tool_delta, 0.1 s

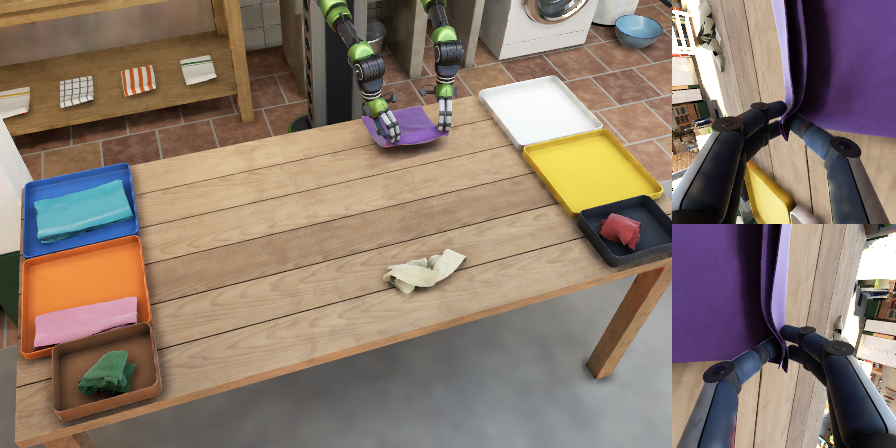R 175 1305 1543, 47 64 -61, 39 -77 -51, 0, tips 0 -10 145, 12 5 147, -12 8 146. L 344 1305 1599, -3 64 -76, 3 76 64, 0, tips 0 9 146, 12 -6 147, -12 -5 147. Base. Camera 1393, 0 74 67, 100 0 0

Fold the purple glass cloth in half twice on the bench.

R499502500500500500501t500507497i500493497m500496498 L500498500t500494498i500505498m500504498 B500500500
